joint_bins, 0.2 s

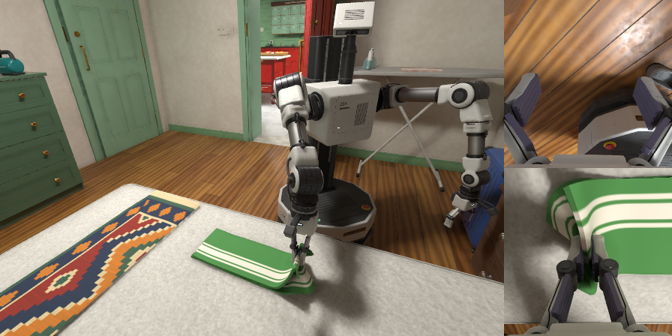R joints 122 31 67 -28 -41 36, 651 -552 592, 17 -13 -98, -71 -70 -3, 7. L joints 107 0 90 0 -17 0, 563 248 407, 0 0 -100, 0 -100 0, 96. Torso joints 325. Camera 1101 -828 1122, -85 29 -45, 33 94 -3

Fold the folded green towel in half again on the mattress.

142 136 137 117 126 129 18 128 128 128 128 128 128 255 128
